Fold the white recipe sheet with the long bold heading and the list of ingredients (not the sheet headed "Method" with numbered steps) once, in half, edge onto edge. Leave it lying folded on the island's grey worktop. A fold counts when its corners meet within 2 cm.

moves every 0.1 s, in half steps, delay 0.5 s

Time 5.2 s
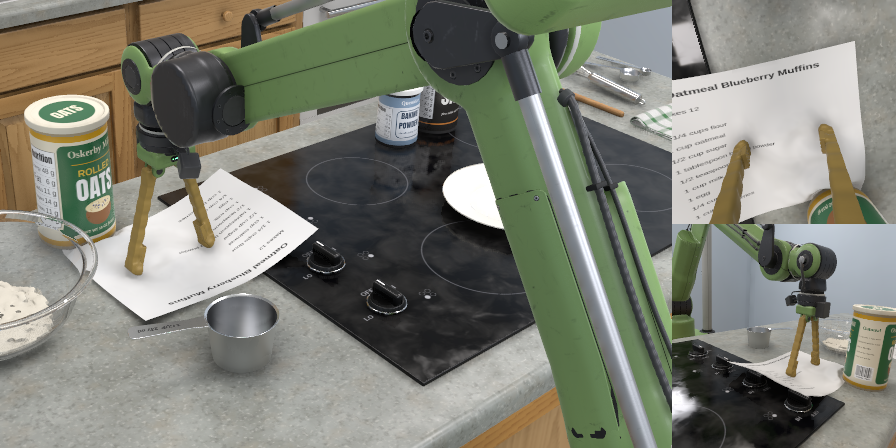C530 R451681535500600500426500433096e535560433

R526506470
R526506470
R521506476
R514506483
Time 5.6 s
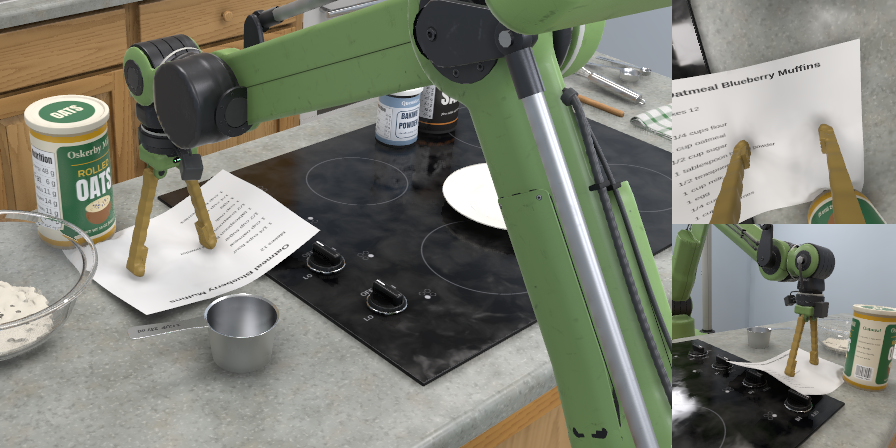C530 R452681534500600500425499433096e536559433

R510506487
hold
R504506496
hold
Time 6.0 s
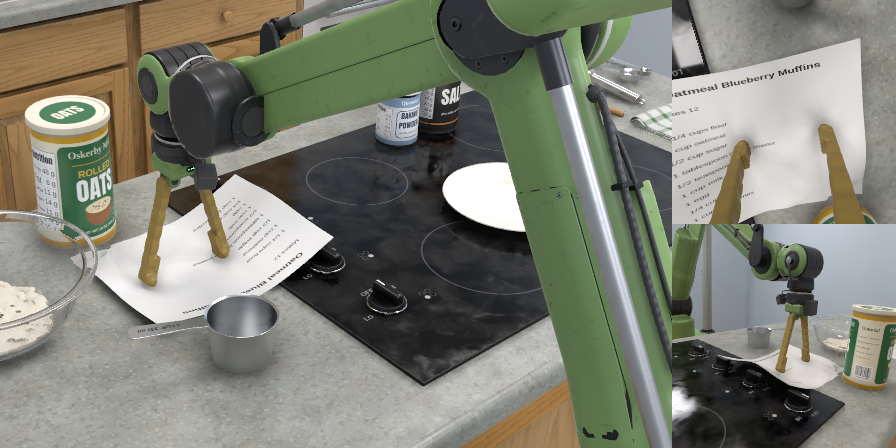C530 R456681529499600500425499434096e539556429

hold
R503494497
R503480500
R507458510496500504500
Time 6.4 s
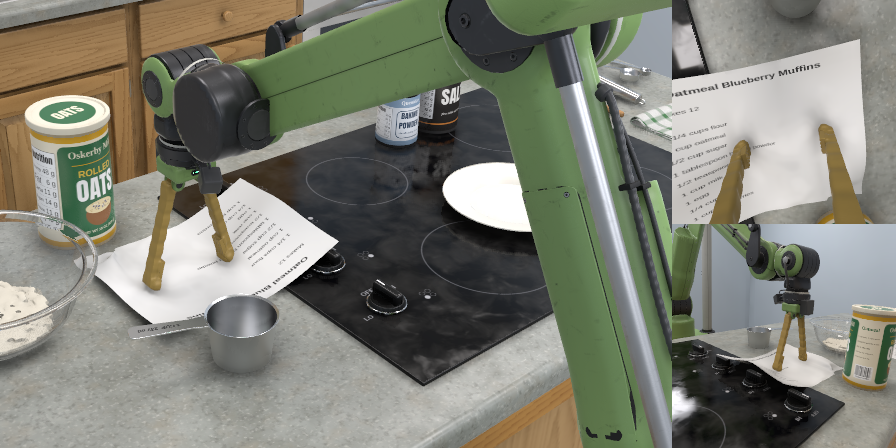C530 R458681527499600500425499434096e541555427

R510442521493502510500
R513448524493502510500
R510462521493500510500
R507480513
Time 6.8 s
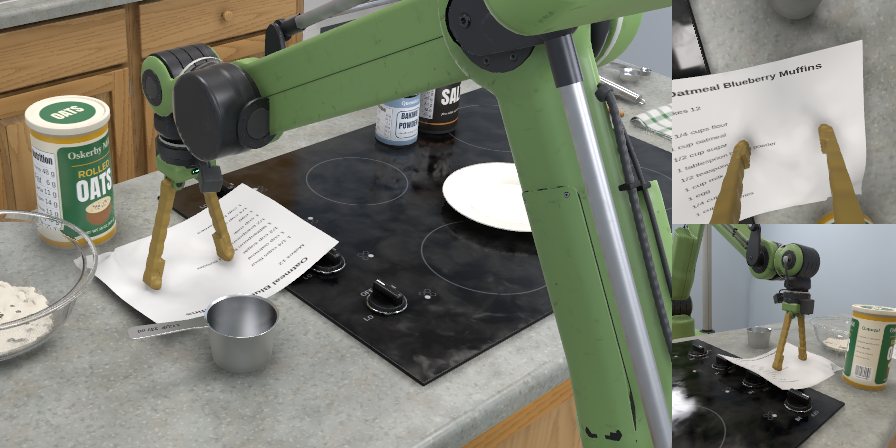C530 R458680527500600500425500434096e541554427

R504494504499500501500
R500498497
hold
hold
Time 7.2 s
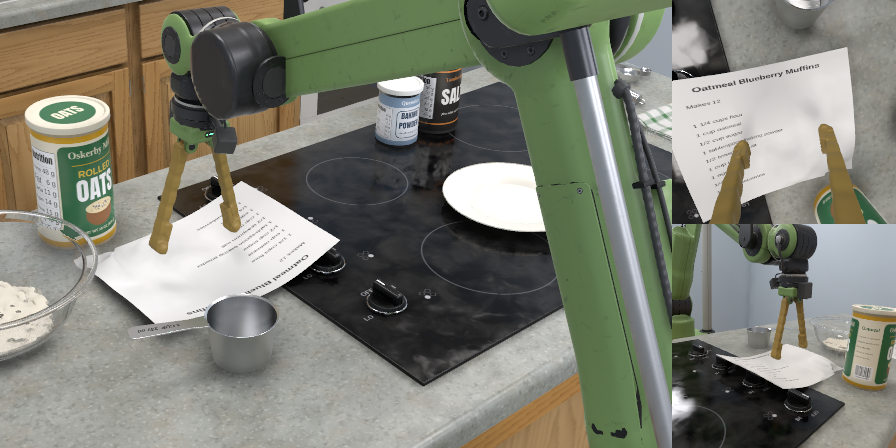C530 R460669532493600494425491434096e545553427

hold
R504492504497500503495
R509486511493500507482
R516478524489500514500
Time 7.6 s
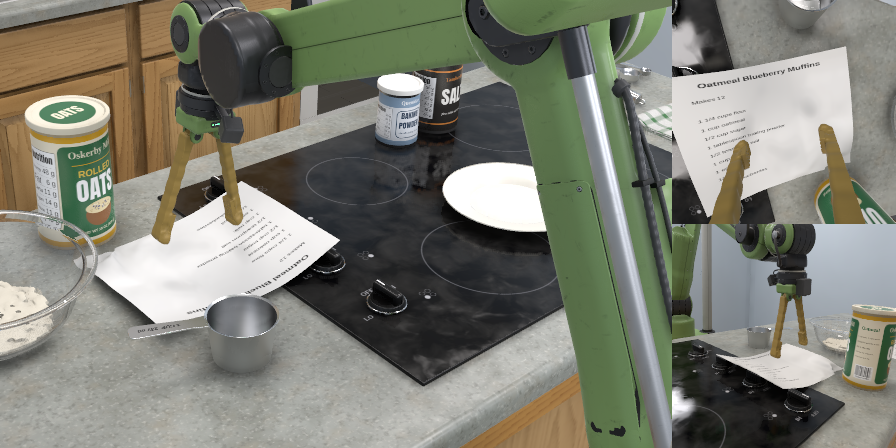C530 R460669533492599493425490435096e545553428

R522470535483500520471
R528464543479500524500
R529466548478500526474
R534474552476500527500
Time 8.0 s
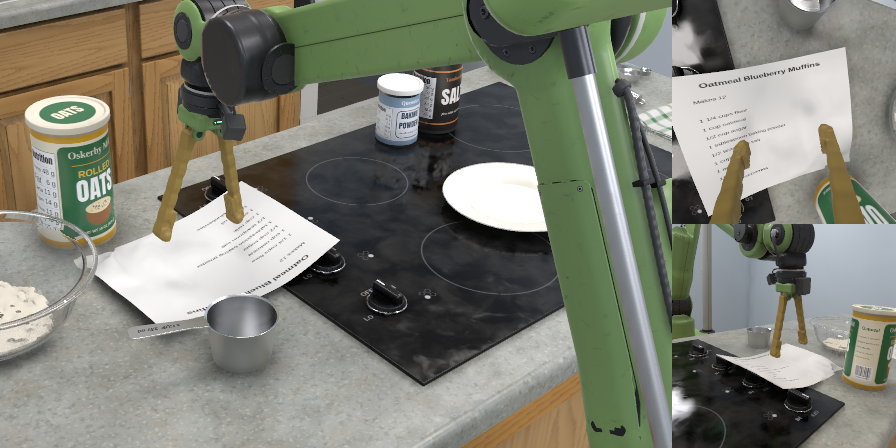C530 R461667534490599491425486435092e545554429

R538482556474500530480
R542492563471500533500
R545498566471500536484
R542506563472500534500
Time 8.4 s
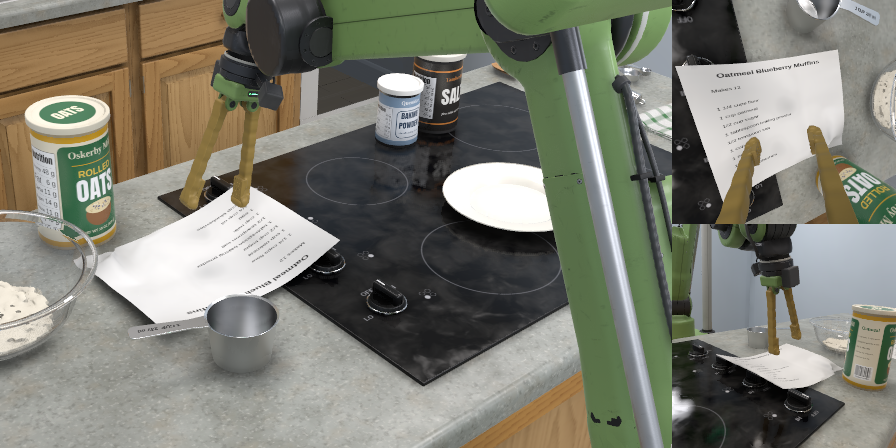C530 R465661542475595479429467438062e548555434

R536514557472500532500
R523524542476500525500
R518530531482500522500
R512522517489500514500
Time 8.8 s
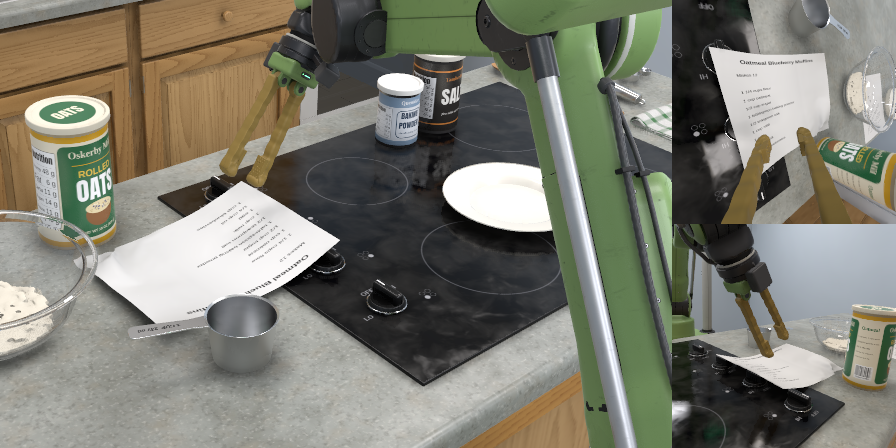C530 R473658555455580460440440447036e552564450

R507516510493500507500
hold
R503500500499500501500
R501498499
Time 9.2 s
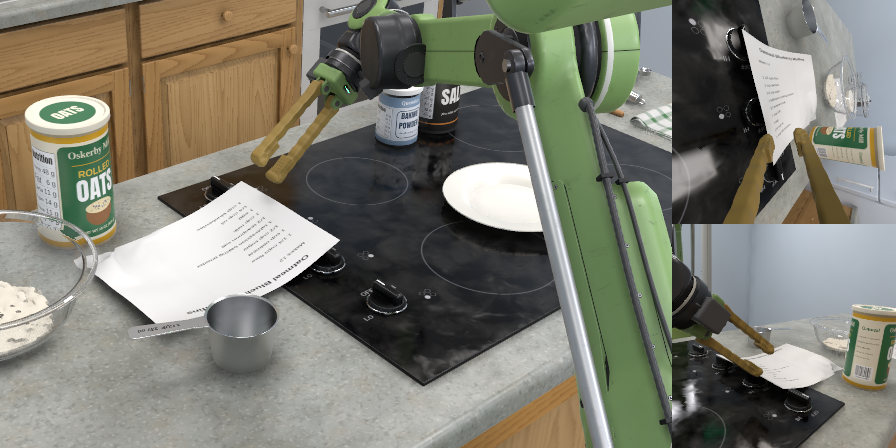C530 R480664568438557446457418462028e557582471

hold
hold
hold
R493504499
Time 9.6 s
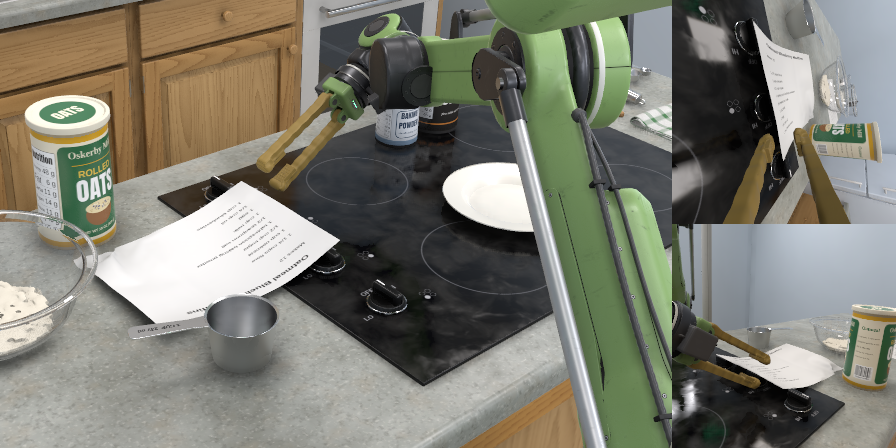C530 R481666569436553444460415465028e557585474

R482510496
R474516495
R472518492
R473516488
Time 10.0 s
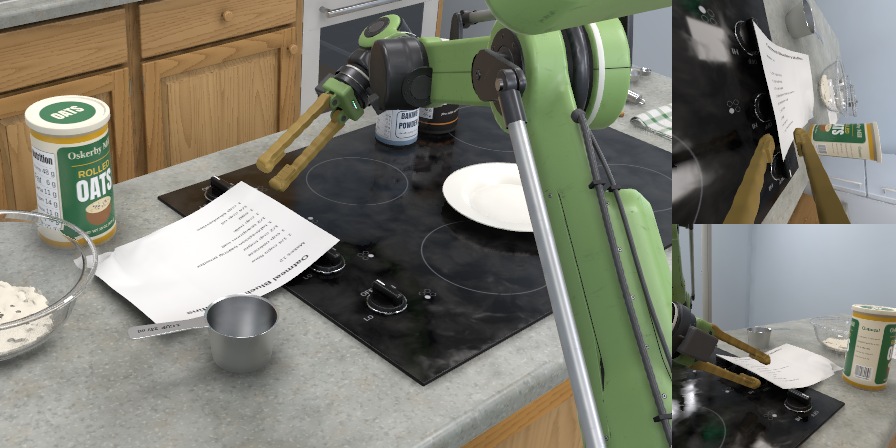C530 R481666569436553444460415465028e557586475

R480514483500500500486
R488510486
R490506490
R496502493
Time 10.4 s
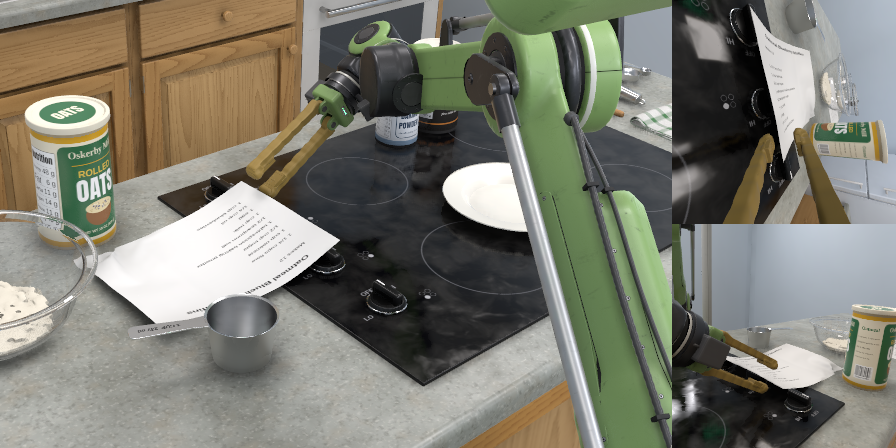C530 R477669569436553444460415465028e555587475

hold
R501498499
R500498500500500500486
hold
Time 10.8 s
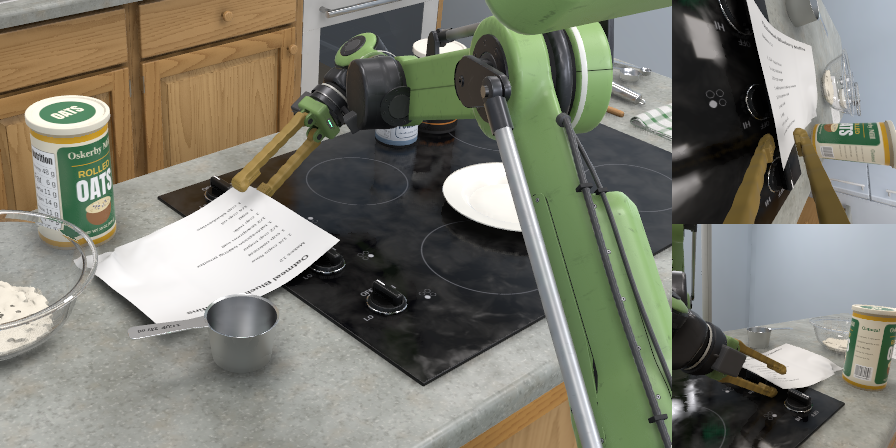C530 R472673566436553444460415465025e553587475

R501496499
hold
hold
hold
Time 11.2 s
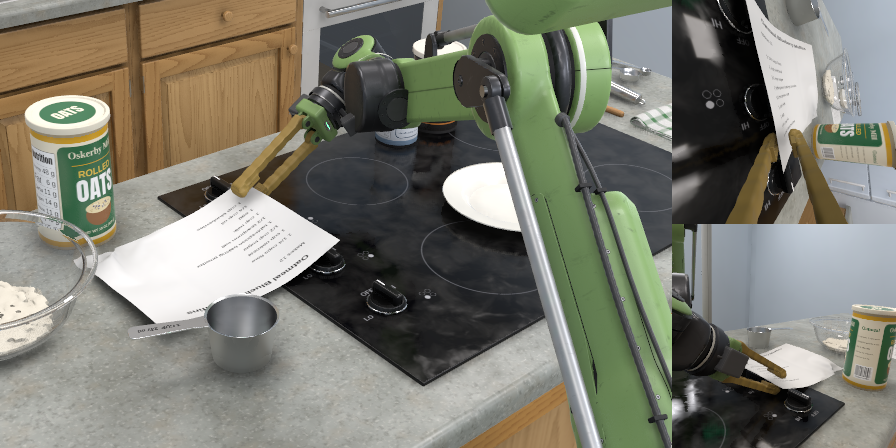C530 R472673565436553444460415465013e553587475

R501496499
R499486496503500497500
R496472493506500494500
R490452487511500488500
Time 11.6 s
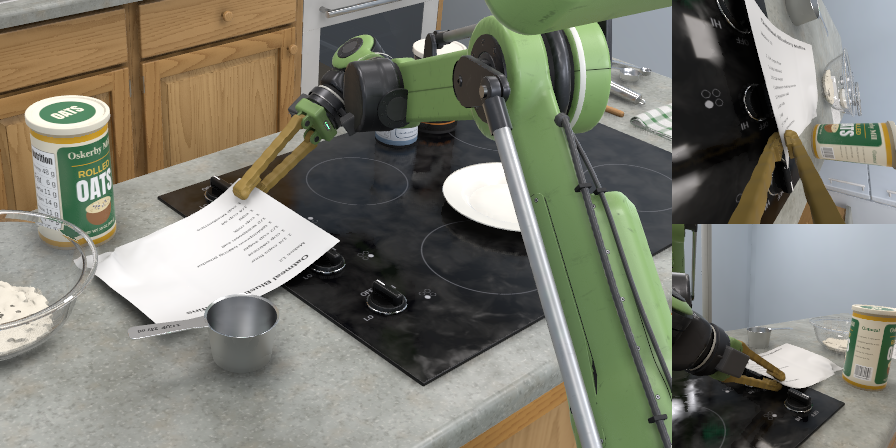C530 R472673565436553444460415465001e553587475

R484438485515502484500
R478430476517500483500
R475430474518500481500
R470432474521500478500
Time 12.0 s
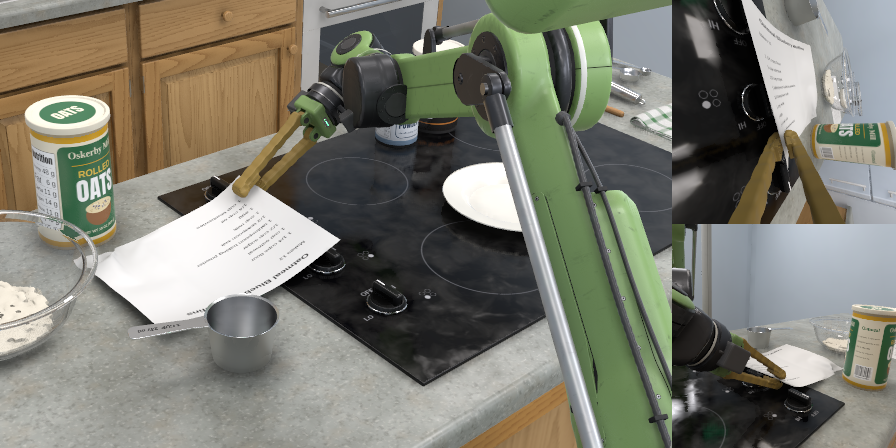C530 R471670565438555445458417464001e552585473

R468434470521502476500
R464440468521502476500
R464446468521500478500
R471452472519500480500
